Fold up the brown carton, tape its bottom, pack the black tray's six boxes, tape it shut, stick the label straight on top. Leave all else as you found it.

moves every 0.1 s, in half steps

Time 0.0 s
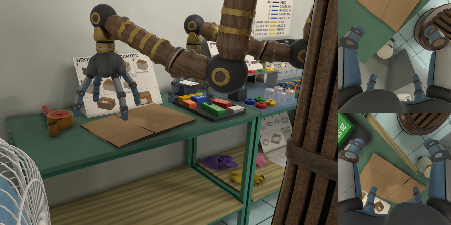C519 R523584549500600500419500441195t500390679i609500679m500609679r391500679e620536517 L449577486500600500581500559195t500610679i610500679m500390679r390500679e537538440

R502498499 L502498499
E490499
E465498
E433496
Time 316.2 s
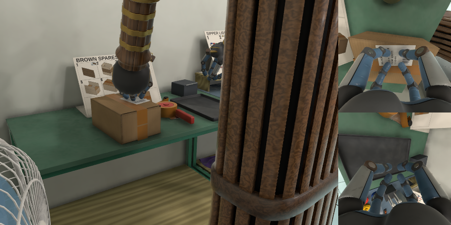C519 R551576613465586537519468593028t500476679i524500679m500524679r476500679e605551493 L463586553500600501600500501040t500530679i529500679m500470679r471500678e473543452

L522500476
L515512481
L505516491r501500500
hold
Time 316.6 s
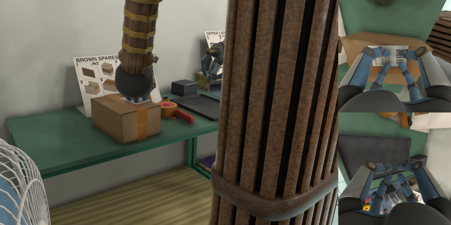C519 R551576612465586537519468593028t500476679i524500679m500524679r476500679e605551493 L466587550500600501600500501039t500529679i530500679m500470679r470500679e475545449

Lt500501500
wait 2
Lt500501500
Li500499500r500499500
Lt500505500i503499500m500496500r497499500
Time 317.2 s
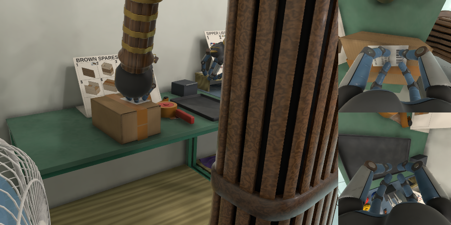C519 R551576612465586537519468593028t500476679i524500679m500524679r476500679e605551493 L466587550500600500600500501039t500529678i530501679m500471679r470500679e475545449

L500498497500500500500t500511500i510499500m500489500r490499500
L501484498t500519500i518499500m500481500r482499500
L508464509t500521500i521500500m500480500r480500500
L519448521t500512500i513500500m500487500r487500500
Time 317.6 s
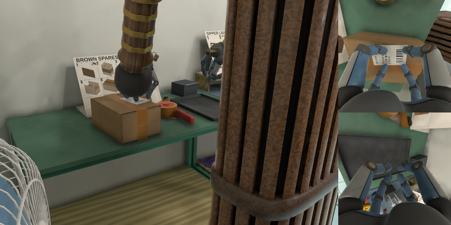C519 R551576613465586537519468593028t500476679i524500679m500524679r476500679e605551493 L467584551500600500600500501072t500547678i544500678m500455678r456500678e475544451

L537448540t500503500m500495500
L552456560r499500500e489466568
L559472573500504500500i499500500e491458575
L558488581500508500500
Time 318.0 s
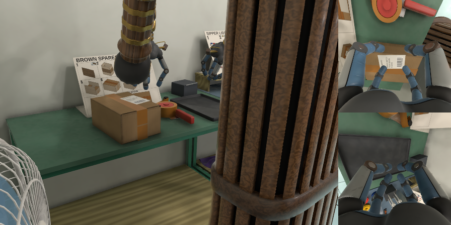C519 R551576612465586537519468593028t500476679i524500679m500524679r476500679e605551493 L475575561500600500600500501081t500550678i550500678m500450678r450500679e473537465

L560504585501510498500
L560516585503512500500
L556524581503512500500
L549528573504512498500
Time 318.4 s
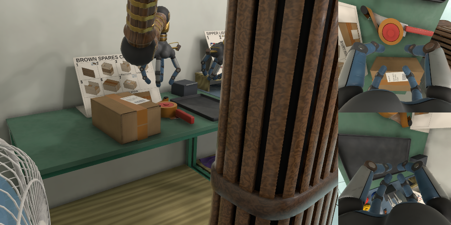C519 R551576613465586537519468593028t500476679i524500679m500524679r476500679e605551493 L490578583499600499600501492080t500550678i549500678m500450678r450500679e477526482

L537536553504510498500
L523544532
L510538513504502498500
L502526501
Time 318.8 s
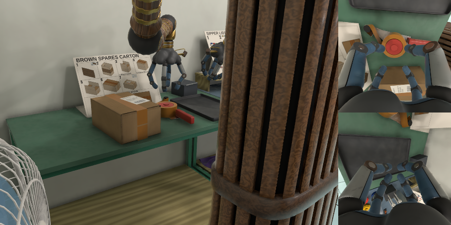C519 R551576613465586537519468593028t500476679i524500679m500524679r476500679e605551493 L496586592500600499599500487080t500550678i549500678m500450678r450500679e480520489

L497514495
hold
hold
hold
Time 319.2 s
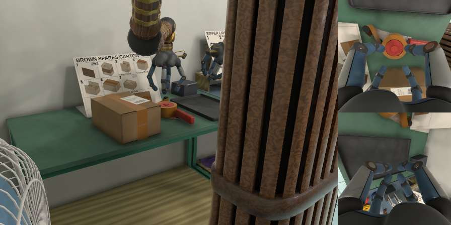C519 R551576612465586537519468593028t500476679i524500679m500524679r476500679e605551493 L496588592500600500599500487080t500550678i549500678m500450678r450500679e480521488

L501508498t500504500i504500500m500496500r496500500
L500518497t500509500i510500500m500491500r491500500
L500528497t500514500i515500500m500485500r486500500
L500540497t500517500i518500500m500483500r483500500
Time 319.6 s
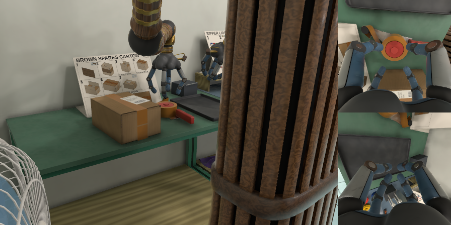C519 R551576613465586537519468593028t500476679i524500679m500524679r476500679e605551493 L496593592500600500599500487096t500558678i557500679m500443679r443500679e481521488

L500546497t500518500i519500500m500481500r481500500
L500546497t500513500
L500544497
L500544497
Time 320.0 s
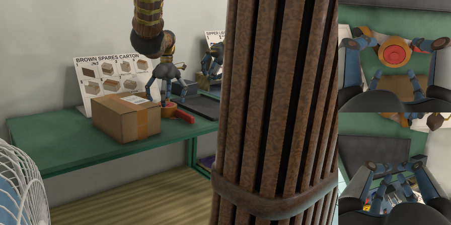C519 R551576613465586537519468593028t500476679i524500679m500524679r476500679e605551493 L496602592500600500599500487130t500575679i575500679m500426679r426500679e482521489

L500542497
L498538496
L498528496
L501518496
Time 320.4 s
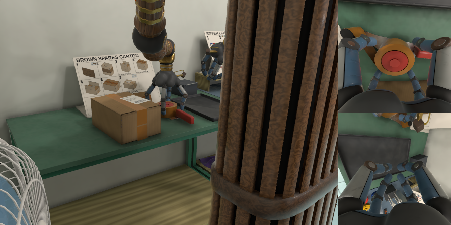C519 R551576613465586537519468593028t500476679i524500679m500524679r476500679e605551493 L496612592500600500599500487132t500576678i576500679m500424679r424500679e484520490

L501508496
hold
hold
Lt500496500i497500500m500503500r503500500
Lt500494500i495500500m500505500r505500500
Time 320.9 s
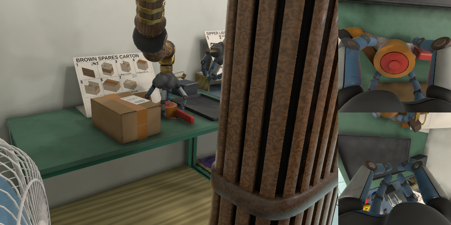C519 R551576613465586537519468593028t500476679i524500679m500524679r476500679e605551493 L496614592500600500599500487130t500575679i575500679m500425679r425500679e484520490

Li495500500m500505500
Lt500495500i495500500m500505500r505500500
Lt500495500i495500500m500505500r505500500
Lt500495500i495500500m500505500r505500500
Lt500495500i495500500m500505500r505500500
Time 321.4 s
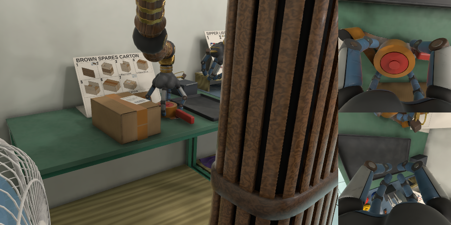C519 R551576613465586537519468593028t500476679i524500679m500524679r476500679e605551493 L496614592500600500599500487117t500568679i569500679m500431679r431500679e484520490

Lt500495500i495500500m500505500r505500500
Lt500495500i495500500m500505500r505500500
Lt500496500i495500500m500505500r505500500
Lt500501500i495500500m500505500r505500500
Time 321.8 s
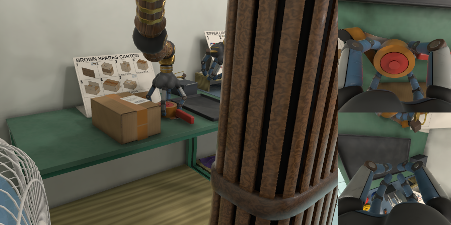C519 R551576613465586537519468593028t500476679i524500679m500524679r476500679e605551493 L496614592500600500599500487106t500562679i563500679m500437679r437500679e484520490

Lt500501500i495500500m500505500r505500500
Li501500500m500499500r505500500
Lt500499500i499500500m500501500r501500500
Lt500491499i487500498m500513498r512500498
Lt500483496i475500494m500525494r523500494
Lt500478495i468500491m500532491r531500491
hold
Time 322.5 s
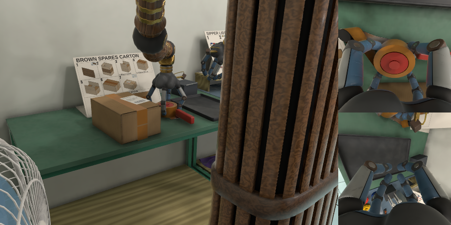C519 R551576613465586537519468593028t500476679i524500679m500524679r476500679e605551493 L496614592500600500599500487102t500561678i561500679m500440679r441500679e484520490

Lr530500491
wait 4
L500496497
hold
hold
L500482497
L500466497
L500442497
